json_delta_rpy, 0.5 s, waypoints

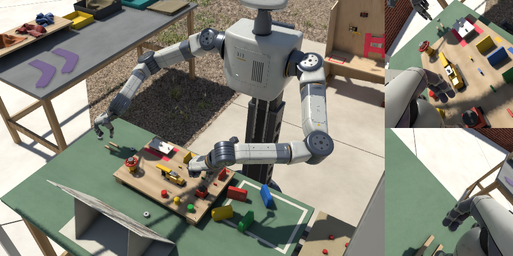R 536 -516 934, 0 0 -100, 26 -97 0, 39, tips 15 20 124, 23 74 126, 6 74 126, -10 41 66, -21 39 60. L 551 30 992, 0 -1 -100, 0 100 -1, 41, tips 15 -19 124, 24 -75 126, 7 -74 125, -10 -40 66, -22 -39 60. Base. Camera 1294 532 2013, -61 -44 -65, -57 82 -3

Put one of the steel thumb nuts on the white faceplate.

{"right": {"position": {"x": -28.7, "y": -88.5, "z": -43.0}, "rotation": {"roll": -0.2, "pitch": 0.1, "yaw": -14.3}, "thumb": {"thumb_x": 0.0, "thumb_y": 0.0, "thumb_z": 0.1}, "index": {"index_x": -0.1, "index_y": 0.7, "index_z": 0.1}, "middle": {"middle_x": 0.0, "middle_y": -0.1, "middle_z": 0.0}, "ring": {"ring_x": 0.0, "ring_y": 0.0, "ring_z": 0.2}, "little": {"little_x": 0.3, "little_y": 0.0, "little_z": 0.0}}, "left": {"position": {"x": 0.1, "y": 0.0, "z": 0.1}, "thumb": {"thumb_x": 0.1, "thumb_y": 0.3, "thumb_z": 0.0}, "index": {"index_x": 0.0, "index_y": -0.1, "index_z": 0.0}, "middle": {"middle_x": 0.0, "middle_y": -0.1, "middle_z": 0.0}, "ring": {"ring_x": 0.0, "ring_y": -0.1, "ring_z": -0.2}, "little": {"little_x": 0.2, "little_y": 0.1, "little_z": 0.0}}, "base": {"forward": 0.0, "left": -0.1, "turn_left": 0.0}}
